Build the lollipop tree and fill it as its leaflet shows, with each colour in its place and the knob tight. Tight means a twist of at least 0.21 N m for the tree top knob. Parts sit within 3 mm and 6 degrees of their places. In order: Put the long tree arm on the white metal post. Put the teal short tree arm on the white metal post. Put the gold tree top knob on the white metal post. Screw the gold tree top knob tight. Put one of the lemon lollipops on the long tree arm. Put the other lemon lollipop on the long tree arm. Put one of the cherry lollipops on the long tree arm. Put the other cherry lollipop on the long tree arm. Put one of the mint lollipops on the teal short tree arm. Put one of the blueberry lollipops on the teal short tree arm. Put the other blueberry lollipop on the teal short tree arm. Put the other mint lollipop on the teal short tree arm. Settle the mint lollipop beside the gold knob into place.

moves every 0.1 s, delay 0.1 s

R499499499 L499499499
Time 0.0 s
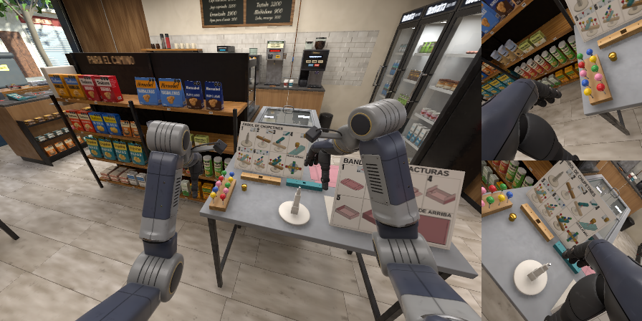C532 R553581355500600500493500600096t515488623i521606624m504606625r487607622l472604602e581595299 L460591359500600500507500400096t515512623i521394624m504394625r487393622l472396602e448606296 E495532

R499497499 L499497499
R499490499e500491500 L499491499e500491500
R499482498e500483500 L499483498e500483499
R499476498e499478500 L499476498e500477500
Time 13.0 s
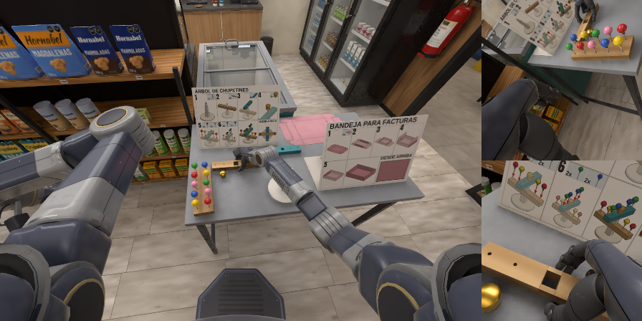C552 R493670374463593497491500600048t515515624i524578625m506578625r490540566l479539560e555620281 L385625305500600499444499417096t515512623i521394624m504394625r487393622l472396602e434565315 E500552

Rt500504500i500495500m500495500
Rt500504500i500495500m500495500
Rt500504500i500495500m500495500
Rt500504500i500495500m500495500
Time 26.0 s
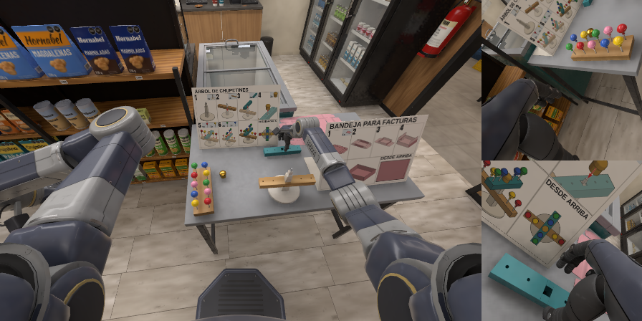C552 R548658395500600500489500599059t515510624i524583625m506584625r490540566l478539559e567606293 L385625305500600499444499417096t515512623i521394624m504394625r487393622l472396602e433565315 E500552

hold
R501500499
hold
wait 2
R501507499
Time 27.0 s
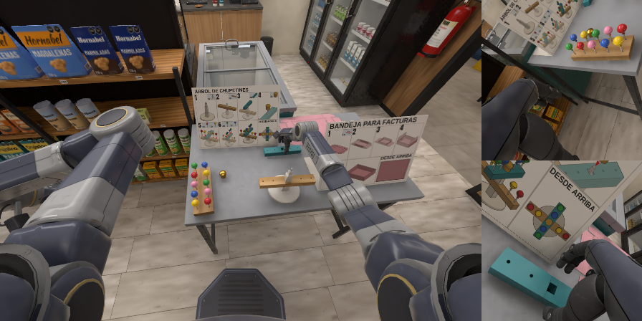C552 R549664396500600500489500599059t515510624i524583625m506584625r490540566l478539559e566607293 L385625305500600499444499417096t515512623i521394624m504394625r487393622l472396602e434565315 E500552

R501516499
R501508499
hold
hold
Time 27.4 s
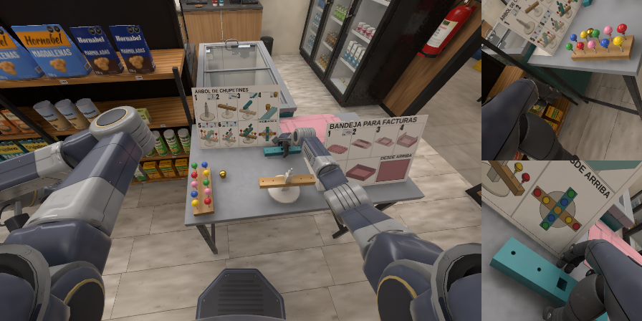C552 R550671396500600500489500599059t515510624i524583625m506584625r490540566l478539559e564607293 L385625305500600499444499417096t515512623i521394624m504394625r487393622l472396602e434565315 E500552

R500499498500499501500
hold
R501499499500500500500t500505500i500495500m500495500
hold
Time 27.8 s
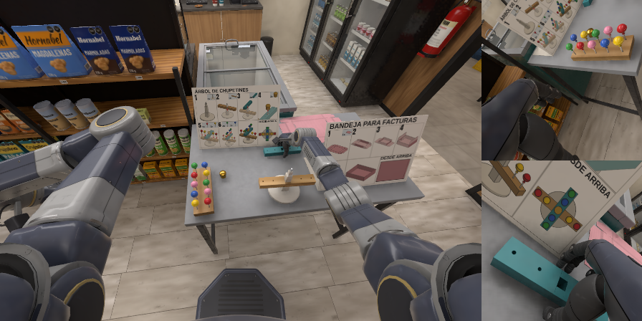C552 R550671396500600500489500599058t515510624i524583625m506583625r490540566l478539559e564607293 L385625305500600499444499417096t515512623i521394624m504394625r487393622l472396602e433565315 E500552

Rt500505500i500495500m500495500
Rt500504500i500495500m500495500
Rt500504500i500495500m500495500
Rt500504500i500495500m500495500
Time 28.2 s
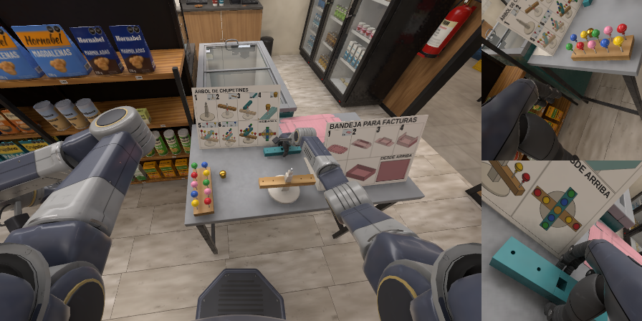C552 R550671396500600500489500599045t515516624i524576625m506576625r490540566l478539559e564606294 L385625305500600499444499417096t515512623i521394624m504394625r487393622l472396602e433565315 E500552

Rt500504500i500495500m500495500
Rt500504500i500495500m500495500
Rt500504500i500495500m500495500
Rt499500500i499500500m500499500
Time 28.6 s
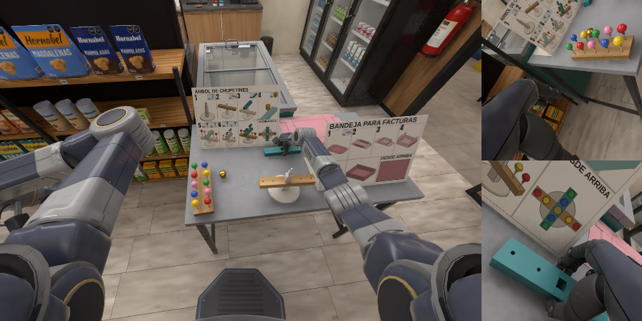C552 R550671396500600500489500599035t515520625i524570625m506570626r490540566l478539559e564606293 L385625305500600499444499417096t515512623i521394624m504394625r487393622l472396602e433565315 E500552

Rt500508498i499497499m500497498r500500499
Rt501517496i499494498m500493497r500500497l501501498
Rt502522495i499490498m499490497
Rm499490497r500500497l501501497
R500495499t502521495i499489498m499489497r500500497
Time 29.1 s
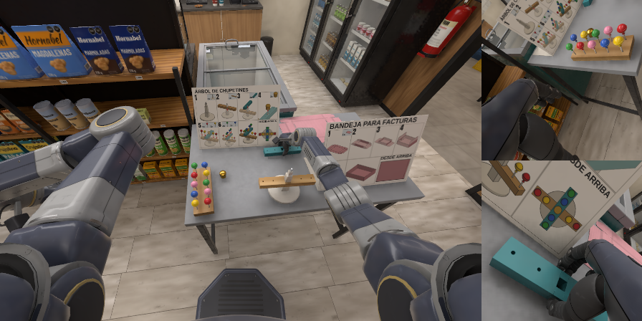C552 R550671396500600500489500599033t515522624i524570625m506570625r490540564l479540558e564606293 L385625305500600499444499417096t515512623i521394624m504394625r487393622l472396602e433565315 E500552

R499489499r500500497l500500498
R499483499r500500497l500500498
R500478498
R501478498t501521495r500500497l500501498e508496501
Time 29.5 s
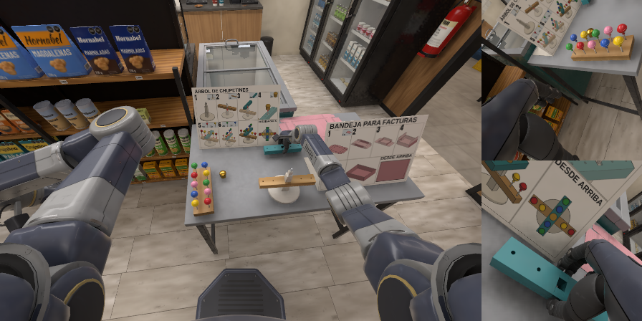C552 R549665396500600500489500599033t515522624i524569625m506569625r490540560l479540554e566607293 L385625305500600499444499417096t515512623i521394624m504394625r487393622l472396602e433565315 E500552

R501482499
R500488499r500501497l500501498
hold
hold
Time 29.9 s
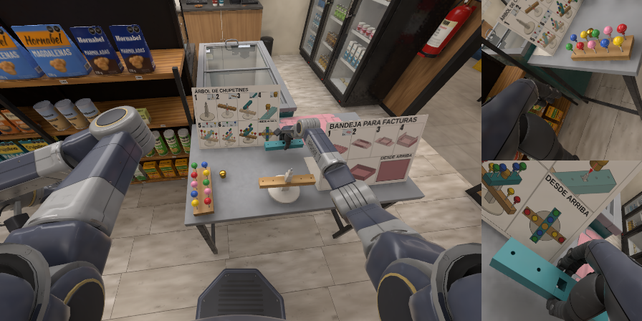C552 R549660396500600500489500599033t515522624i524569625m506569625r490541557l479541552e568606293 L385624305500600499444499417096t515512623i521394624m504394625r487393622l472396602e433565315 E500552

Rr499501499l500501499
hold
R500496497500498500500
R500492493500495500500
R499488489501492500500
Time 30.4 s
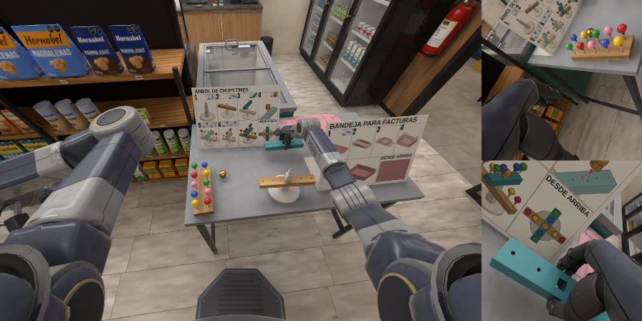C552 R549659396500600500487500599033t515522624i524569625m506569625r490542556l478542551e568606293 L385625305500600499444499417096t515512623i521394624m504394625r487393622l472396602e433564315 E500552

R499483484500488501500
R499480481500485501500
R498478480500483500500
R498478479500482500500
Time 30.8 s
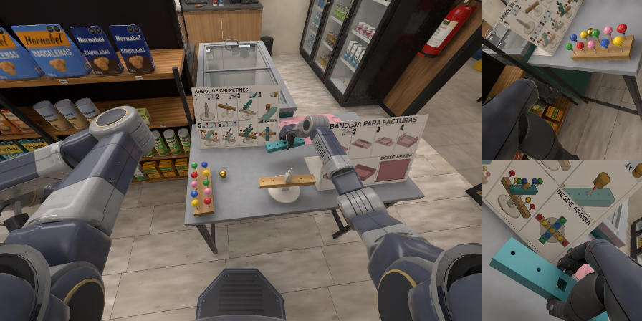C552 R549652389499600500468500595033t515522624i524569625m506569625r490542556l478542551e573608288 L385625305500600499444499417096t515512623i521394624m504394625r487393622l472396602e433565315 E500552

R498477480499482501500
R498476480499482501500
R498475479500482500500
R499476478500482500500
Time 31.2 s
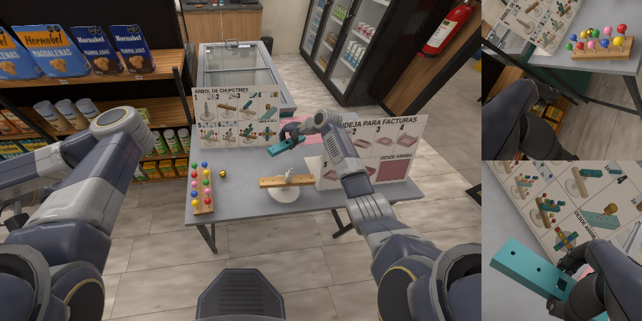C552 R547642380499600500444499583033t515522624i524569625m506569625r490542556l478542551e577608285 L385625305500600499444499417096t515512623i521394624m504394625r487393622l472396602e433565315 E500552

R499477479499482501500
R499479479499482501500
R498481476500482501500
R498485475500482500500e508495499
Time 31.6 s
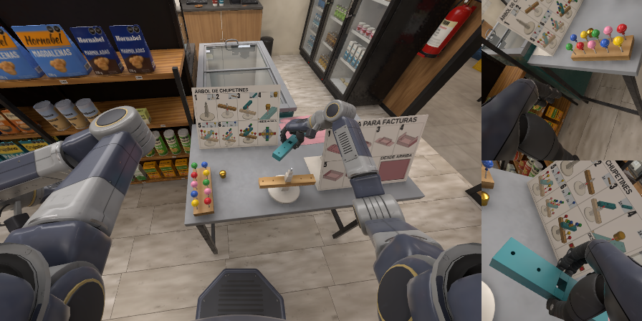C552 R547634372499600500426499567033t515522624i524569625m506569625r490542556l478542551e580607285 L385625305500600499444499417096t515512623i521394624m504394625r487393622l472396602e433565315 E500552

R497489475499482500500e507495500
R497491476499482500500e505497500
R497494476499482501500e503498499
R498496476499482501500e503499498
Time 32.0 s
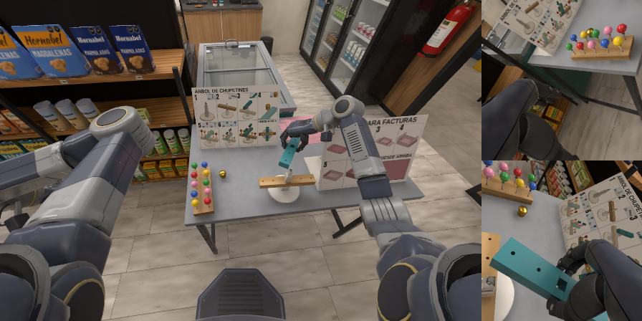C552 R545629362499600500410499544033t515522624i524569625m506569625r490542556l478542551e583606284 L385625305500600499444499417096t515512623i521394624m504394625r487393622l472396602e433565315 E500552

R498499475499482500500
R497499474500482500500
R497499476500483500500
R498499479499484500500
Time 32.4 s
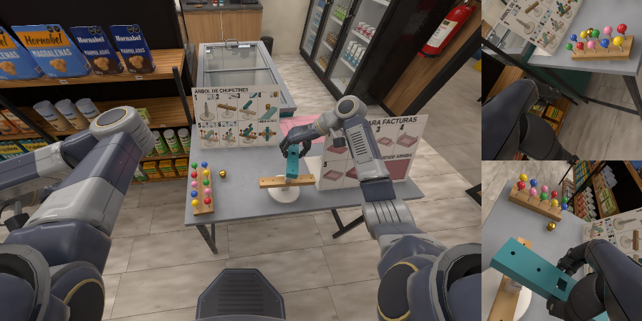C552 R544628351499600499402499518033t515522624i524569625m506569625r490542556l478542551e584607282 L385625305500600499444499417096t515512623i521394624m504394625r487393622l472396602e433565315 E500552

R498499483499484500500
R499500486500488500500
R499500486500493500500
R500500488
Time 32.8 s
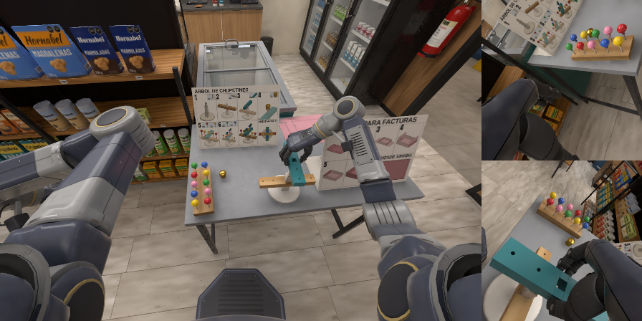C552 R543628344499600499400499496033t515522624i524569625m506569625r490542556l478542551e584607281 L385625305500600499444499417096t515512623i521394624m504394625r487393622l472396602e433565315 E500552

hold
R500499498499500500500
hold
hold
